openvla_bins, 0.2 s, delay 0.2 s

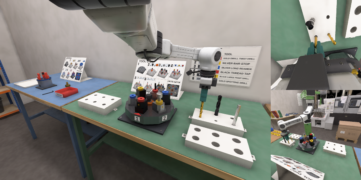R 364 46 669, 5 93 36, -52 33 -79, 11. Base. Camera 415, -4 -93 -36

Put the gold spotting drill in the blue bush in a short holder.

100 105 122 128 128 128 0 128 128 128
